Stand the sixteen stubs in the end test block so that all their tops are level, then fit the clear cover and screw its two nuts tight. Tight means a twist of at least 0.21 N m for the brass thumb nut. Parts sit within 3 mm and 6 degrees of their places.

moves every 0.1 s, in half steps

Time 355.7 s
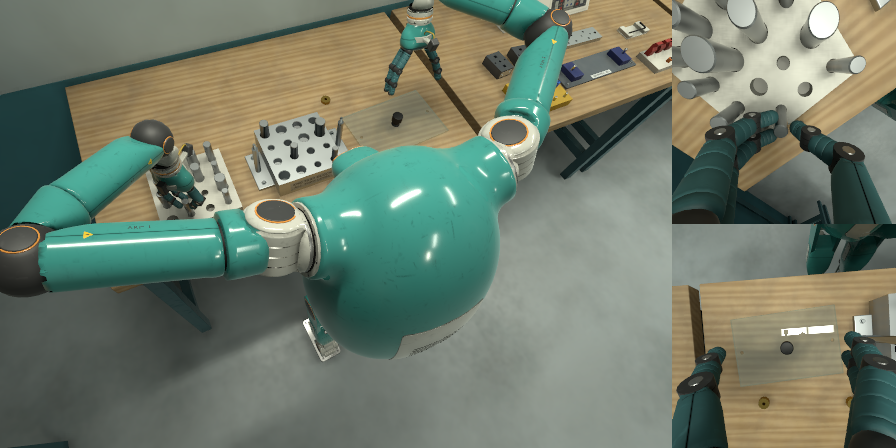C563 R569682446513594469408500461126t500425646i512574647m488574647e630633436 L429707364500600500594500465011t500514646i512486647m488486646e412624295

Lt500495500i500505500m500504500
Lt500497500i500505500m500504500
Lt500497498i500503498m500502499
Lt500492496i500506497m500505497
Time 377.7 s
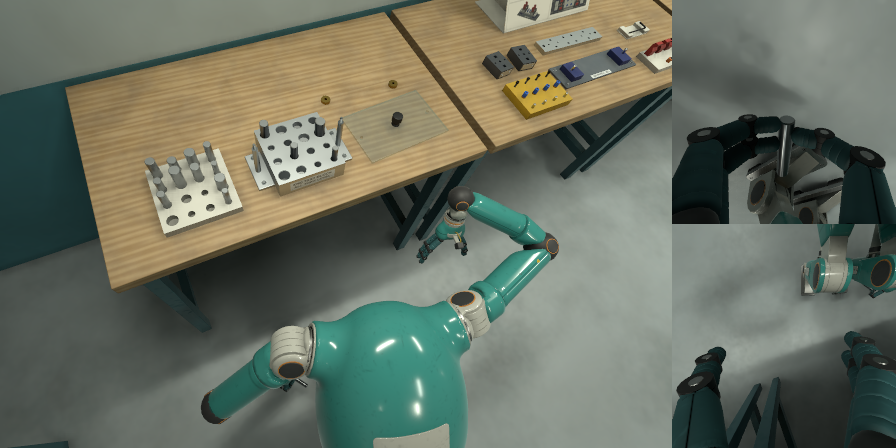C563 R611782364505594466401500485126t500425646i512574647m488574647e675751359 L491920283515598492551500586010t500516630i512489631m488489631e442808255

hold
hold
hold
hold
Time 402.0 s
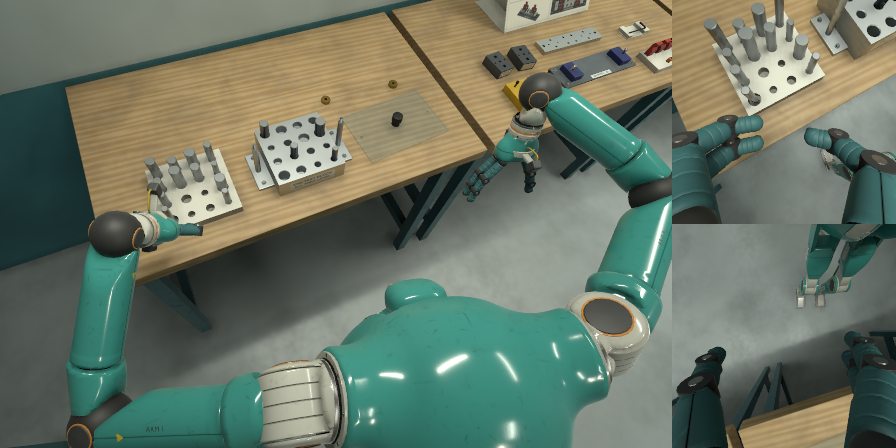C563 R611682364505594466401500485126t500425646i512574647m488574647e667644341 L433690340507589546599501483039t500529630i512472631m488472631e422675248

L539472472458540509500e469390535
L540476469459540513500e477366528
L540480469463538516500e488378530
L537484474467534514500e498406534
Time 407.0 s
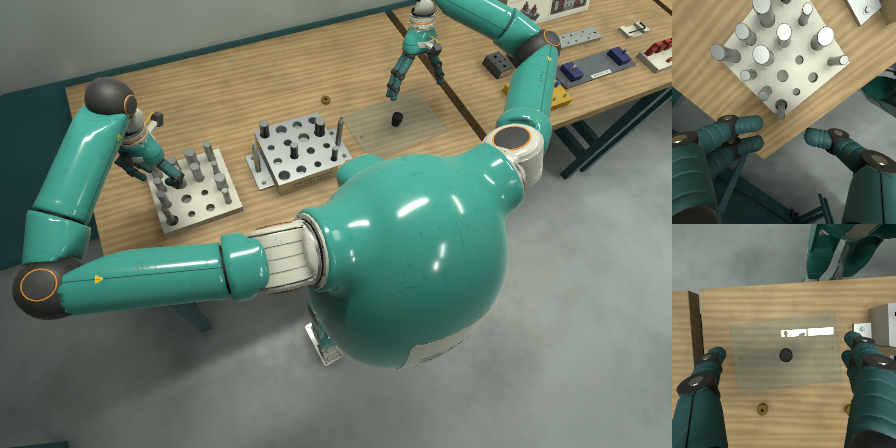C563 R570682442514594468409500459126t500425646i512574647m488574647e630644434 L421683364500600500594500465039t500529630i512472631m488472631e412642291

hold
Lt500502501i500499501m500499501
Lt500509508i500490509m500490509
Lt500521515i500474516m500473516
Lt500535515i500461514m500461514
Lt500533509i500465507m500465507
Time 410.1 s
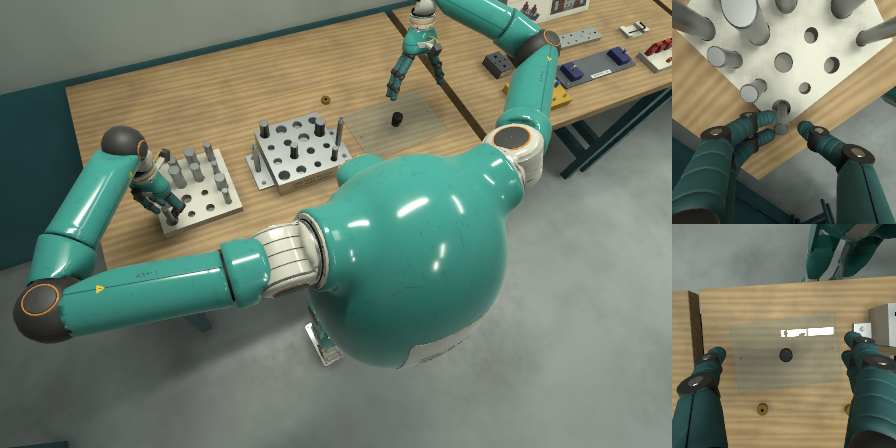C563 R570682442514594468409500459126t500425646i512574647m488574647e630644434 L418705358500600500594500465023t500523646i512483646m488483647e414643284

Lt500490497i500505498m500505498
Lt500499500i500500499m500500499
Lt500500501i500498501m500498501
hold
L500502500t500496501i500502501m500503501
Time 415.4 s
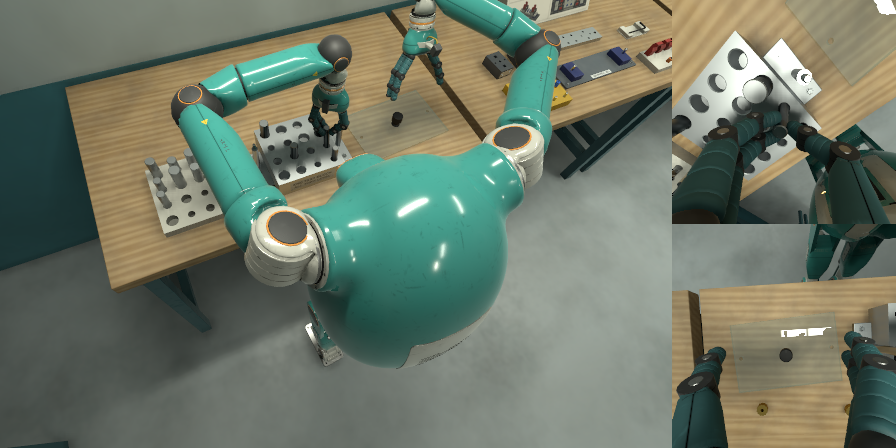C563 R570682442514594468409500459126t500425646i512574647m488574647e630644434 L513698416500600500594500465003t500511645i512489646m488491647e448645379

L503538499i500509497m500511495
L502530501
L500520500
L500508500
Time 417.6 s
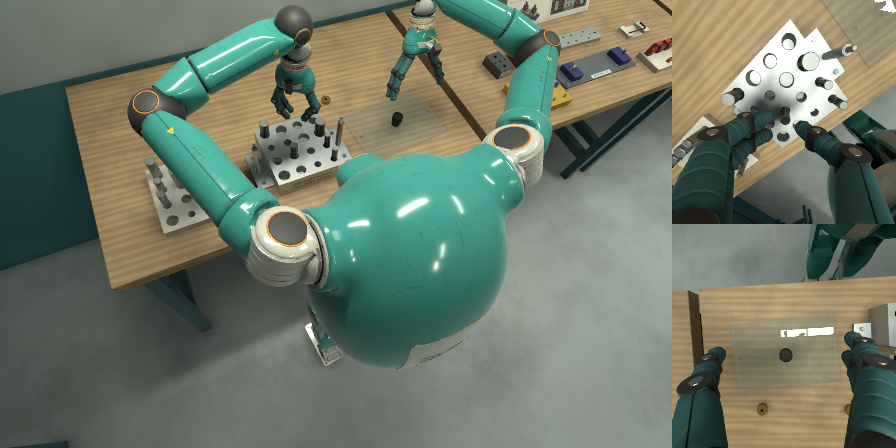C563 R570682442514594468409500459126t500425646i512574647m488574647e630644434 L490680413501600500594499465024t500521646i512480646m488480646e433636366

L391490485
L393496486
L394500487499500502500
L392502488
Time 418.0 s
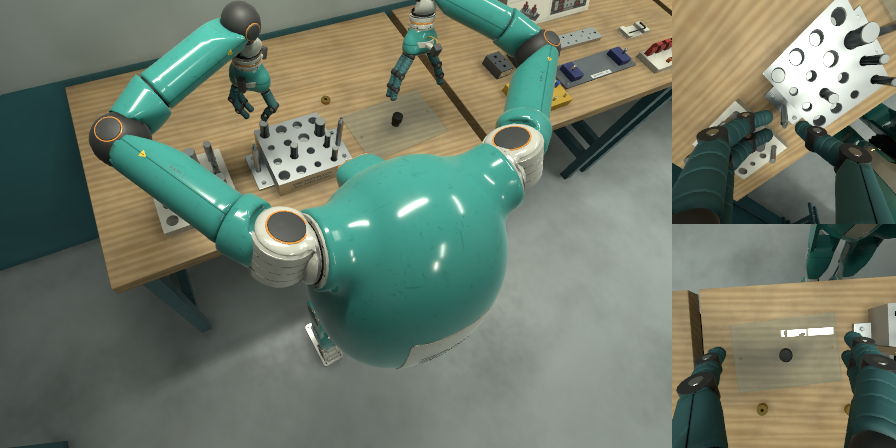C563 R570682442514594468409500459126t500425646i512574647m488574647e630644434 L466679410501600500594499465024t500521646i512480646m488480646e422636351

L393510489
L396518488
L403532488
L417546490
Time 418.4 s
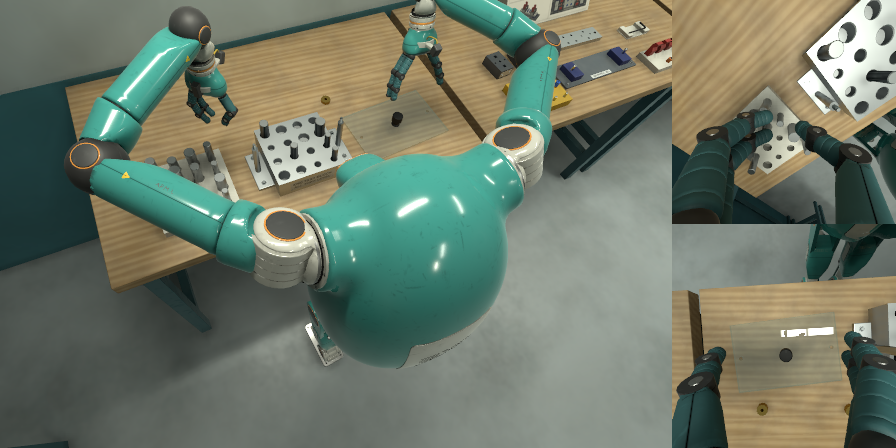C563 R570682442514594468409500459126t500425646i512574647m488574647e630644434 L443683408501600500594499465024t500521646i512480646m488480646e416638339

L448564493
L477576495e494524484
L495578497
L499568497
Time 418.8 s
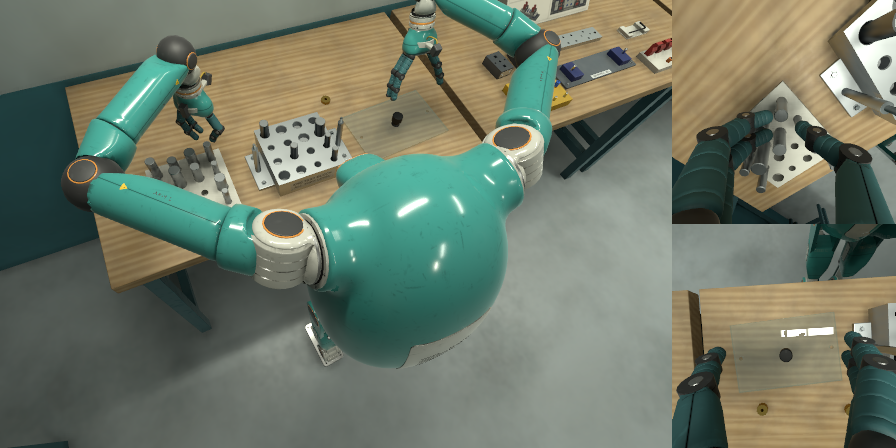C563 R570682442514594468409500459126t500425646i512574647m488574647e630644434 L436698406500600500594500465024t500521646i512480646m488480646e414644335

L501550498
L500530500
L502514501
L500504500
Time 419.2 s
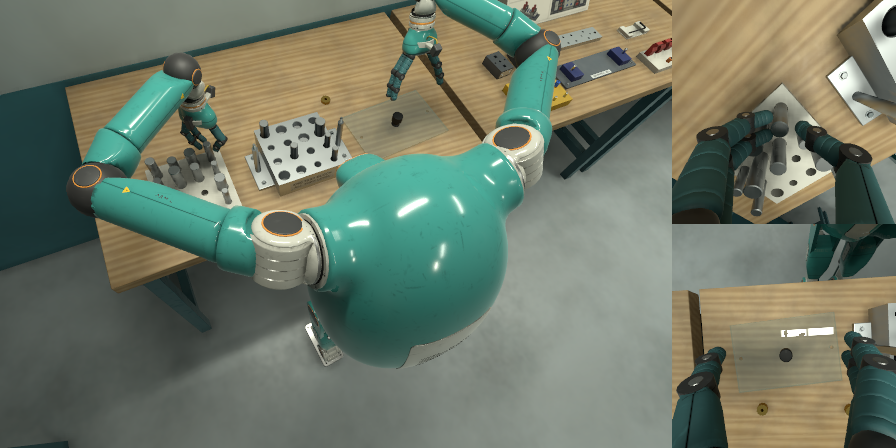C563 R570682442514594468409500459126t500425646i512574647m488574647e630644434 L436706406500600500594500465024t500521646i512480646m488480646e414647335

hold
hold
L500504500t500496500i500503500m500504500
L499508502t500495500i500504500m500505500
L500506500t500495500
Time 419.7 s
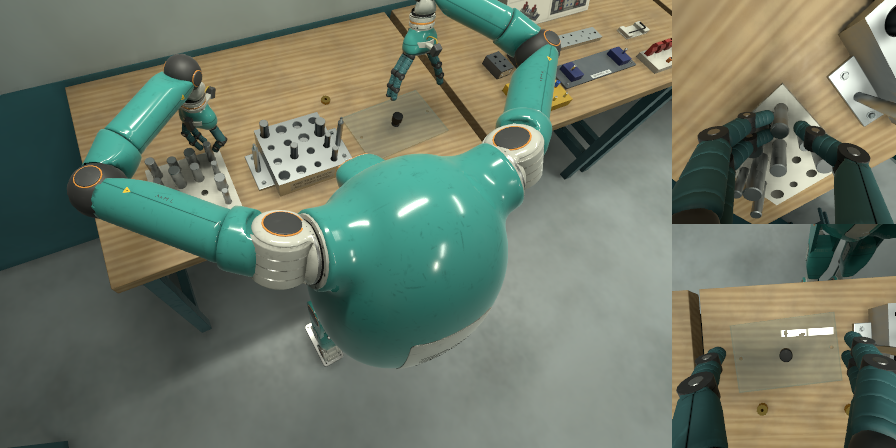C563 R570682442514594468409500459126t500425646i512574647m488574647e630644434 L436707406500600500594500465019t500518646i512482646m488482646e414648335

Lt500495500i500504500m500505500
L501502498t500495500i500504500m500505500
L500502500t500495500i500504500m500501500
Lt500497499i500501500m500502499
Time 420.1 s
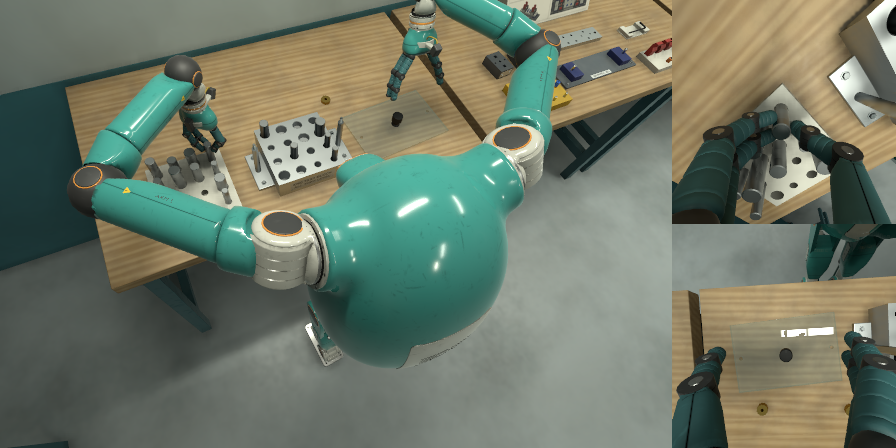C563 R570682442514594468409500459126t500425646i512574647m488574647e630644434 L436707406500600500594500465012t500514646i512485647m488485647e414648335

Lt500493496i500505498m500506497
Lt500489494i500509496m500511496
Lt500491496i500507497m500509497
L502496501
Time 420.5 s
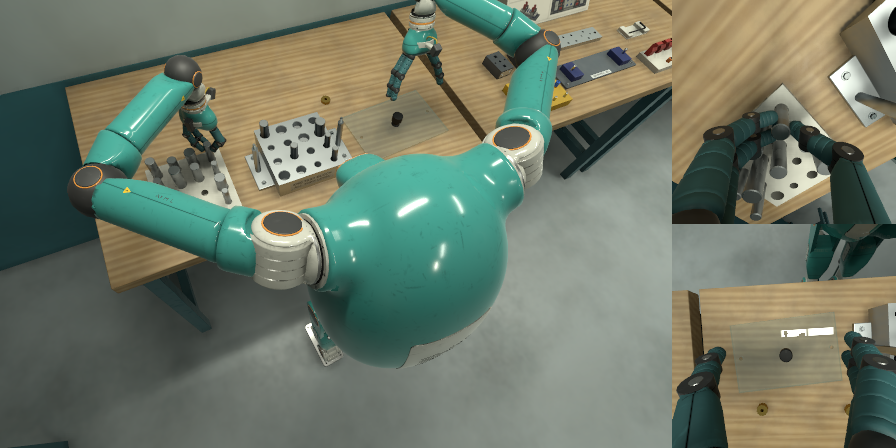C563 R570682442514594468409500459126t500425646i512574647m488574647e630644434 L436707406500600500594500465010t500513645i512485646m488486646e414648335

L502476501
L502452501
L506430502t500490496i500508497
L517418504t500488495i500509497m500510497
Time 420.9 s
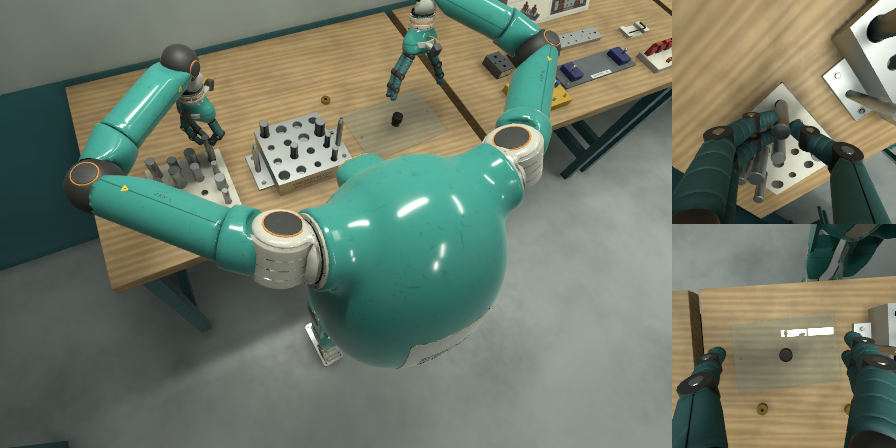C563 R570682442514594468409500459126t500425646i512574647m488574647e630644434 L437698406500600500594500465010t500513645i512485646m488486646e414644335

L539420510t500487494i500510496m500511496
L563432516
L579446524
L585458526
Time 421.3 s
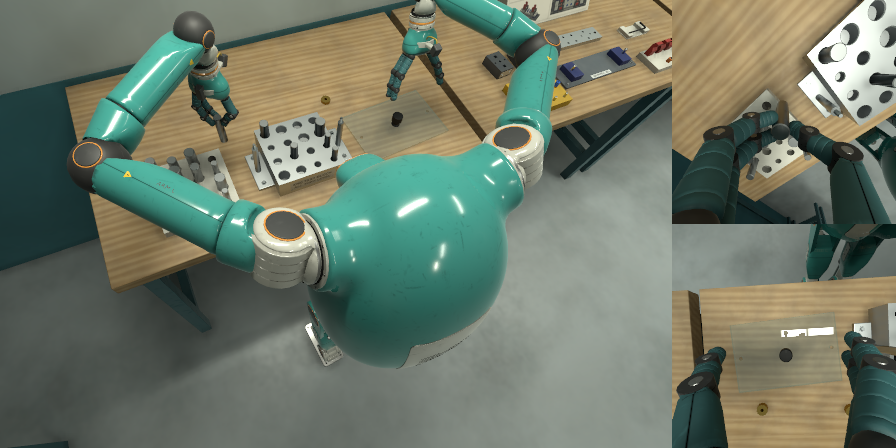C563 R570682442514594468409500459126t500425646i512574647m488574647e630644434 L449683410500600500594500465009t500513645i512486646m488486646e417638343

L592470523
L596478521
L598490522
L596502523
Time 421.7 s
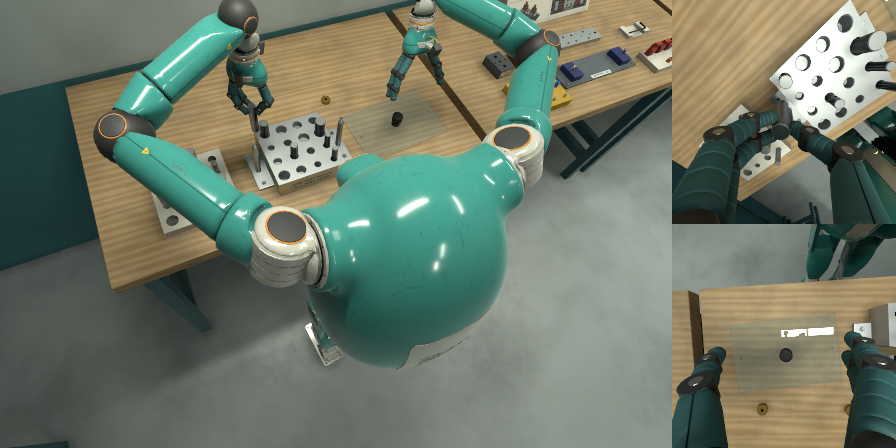C563 R570682442514594468409500459126t500425646i512574647m488574647e630644434 L467679414500600500594500465009t500513645i512486646m488486646e425637357

L589520524
L577534521
L554544513
L527546506
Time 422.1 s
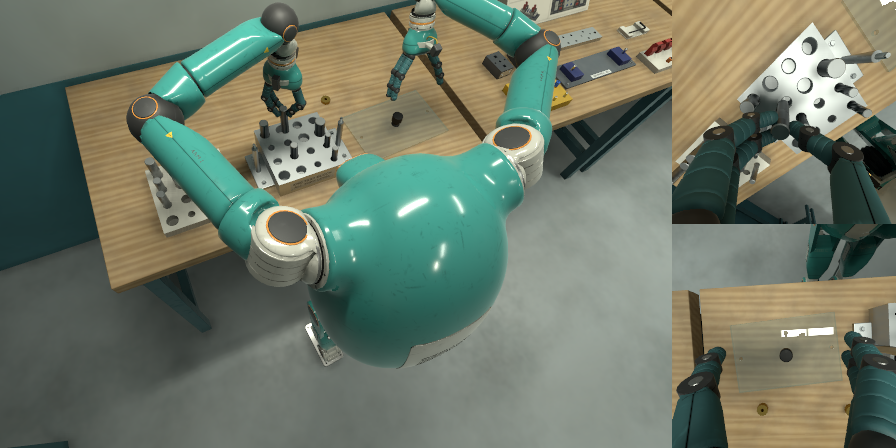C563 R570682442514594468409500459126t500425646i512574647m488574647e630644434 L486685418500600500594500465009t500513645i512485646m488486646e434640367

L511538502e502514504
L503524499
L500510500
hold
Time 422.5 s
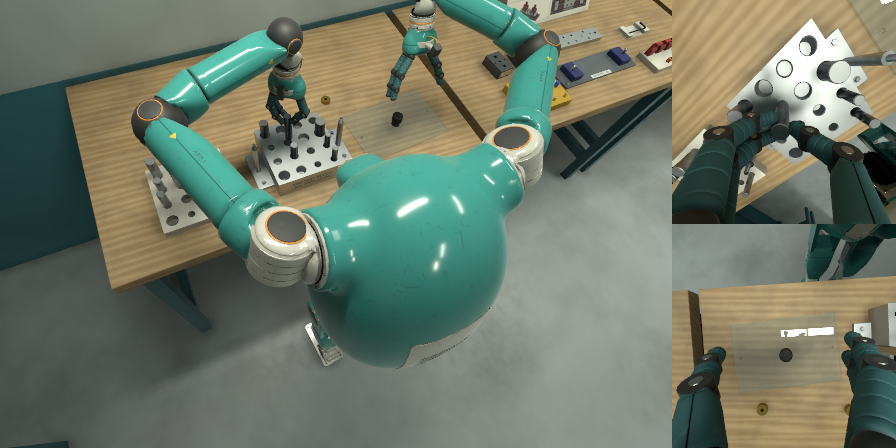C563 R570682442514594468409500459126t500425646i512574647m488574647e630644434 L487692419500600500594500465009t500513645i512485646m488486646e434642367

hold
L497502493
L496506488
L496510488
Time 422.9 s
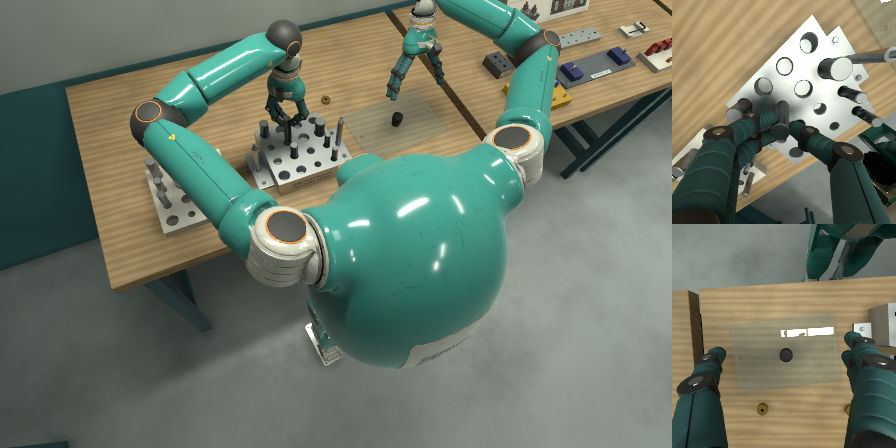C563 R570682442514594468409500459126t500425646i512574647m488574647e630644434 L487692417500600500594500465009t500513645i512485646m488486646e433643366

L497514493
L499522497
L502530501
L502536501
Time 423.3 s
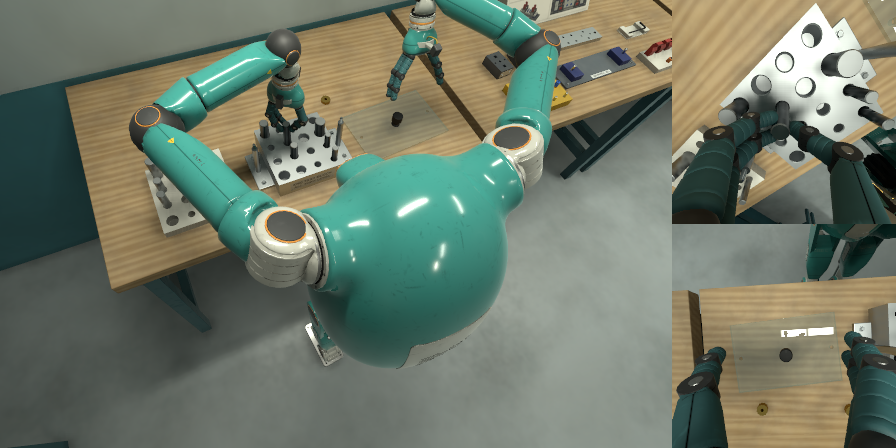C563 R570682442514594468409500459126t500425646i512574647m488574647e630644434 L487697417500600500594500465009t500513645i512485646m488487646e432646366

L501536498
L501526498
L501516498
hold
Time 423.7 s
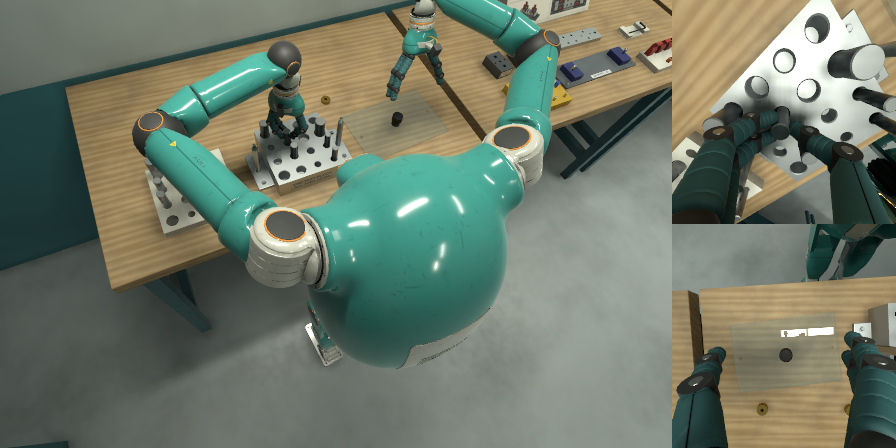C563 R570682442514594468409500459126t500425646i512574647m488574647e630644434 L487703416500600500594500465009t500513645i512486646m488487646e432649366

L500502500
hold
hold
Lt500491497i500508498m500508497
Lt500497499i500503499m500503499
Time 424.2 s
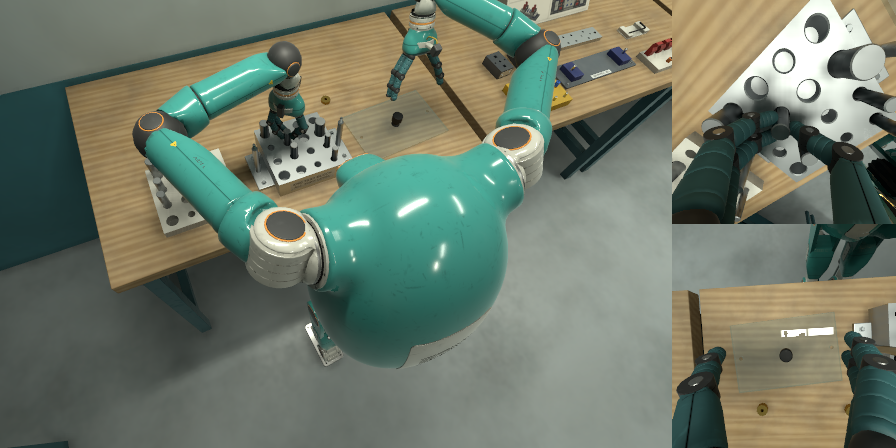C563 R570682442514594468409500459126t500425646i512574647m488574647e630644434 L487703416500600500594500465010t500513645i512486646m488487646e432649366

L500500500t500501500i500499500m500499500
L500496500t500502500i500498500m500498500
L500478500t500503500i500497500m500496500
L500458500t500504500i500496500m500496500
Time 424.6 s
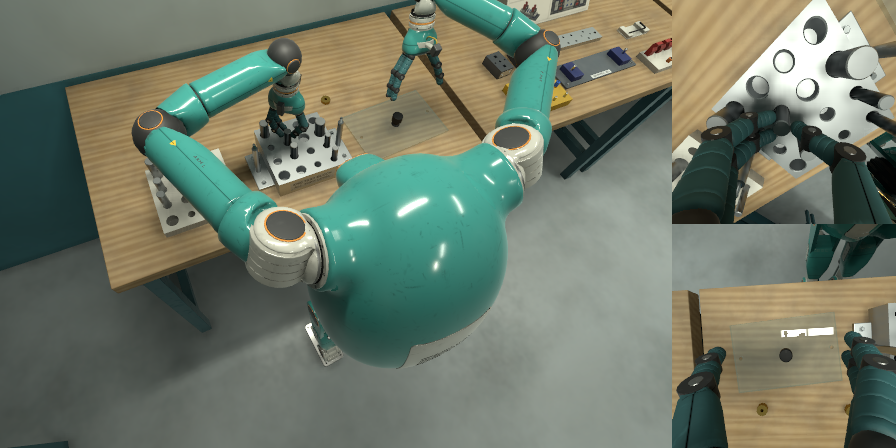C563 R570682442514594468409500459126t500425646i512574647m488574647e630644434 L487700416500600500594500465015t500516645i512483646m488484646e432648366

L496452500t500508500i500493500m500493500
L486458496t500506500i500496500m500495500
L461468487
L436476478
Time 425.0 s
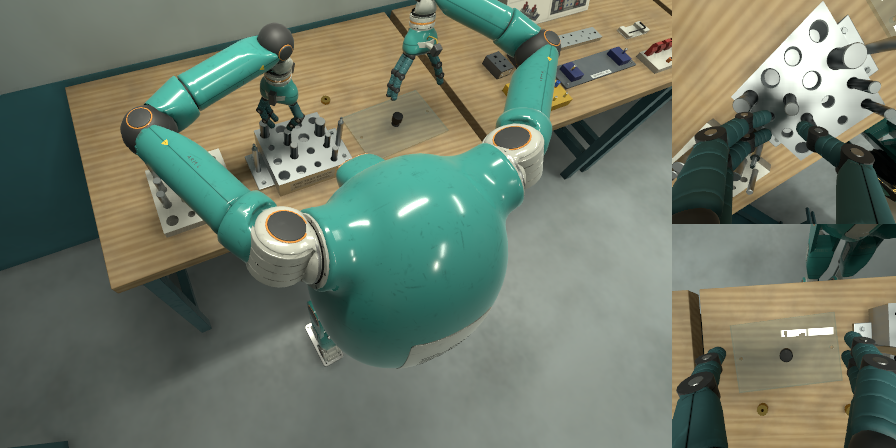C563 R570682442514594468409500459126t500425646i512574647m488574647e630644434 L481692415500600500594500465027t500523645i512478646m488479646e430643363

L414484471
L403488469
L399490469
L398492471
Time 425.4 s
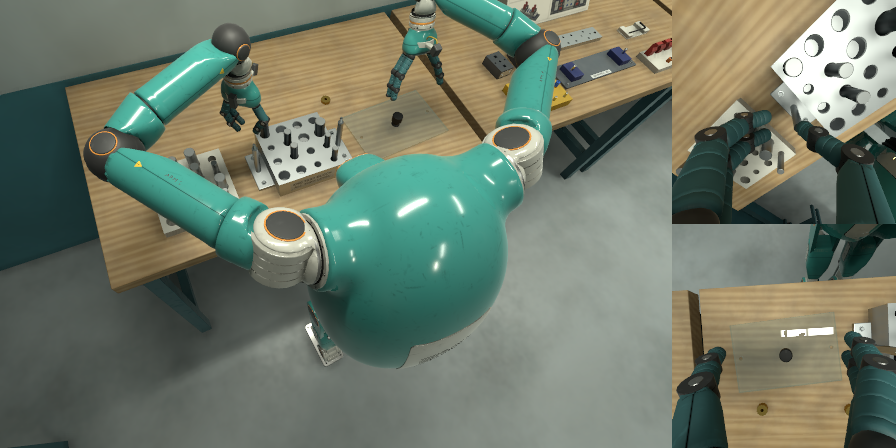C563 R570682442514594468409500459126t500425646i512574647m488574647e630644434 L460689408500600500594500465027t500523645i512478646m488478647e420641348

L400494472
L400498472
L398500471
L397502468
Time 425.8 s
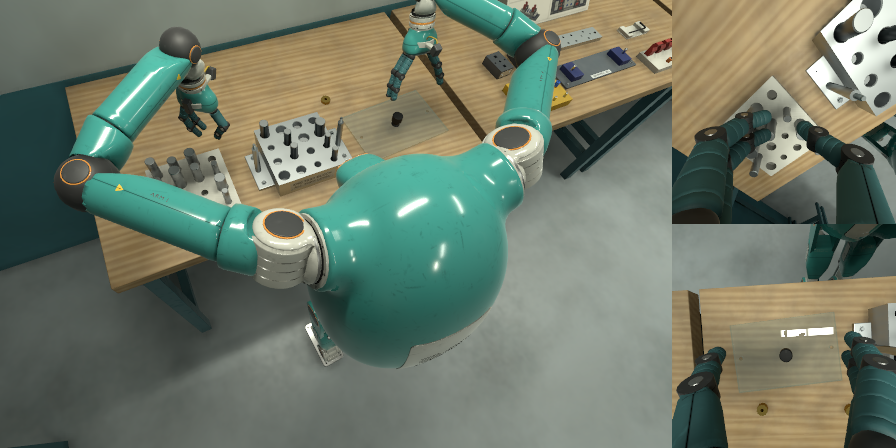C563 R570682442514594468409500459126t500425646i512574647m488574647e630644434 L437689402501600500594499465027t500523645i512478646m488478647e413639333

L398504466
L401504466
L402506468
L405510470e496490462
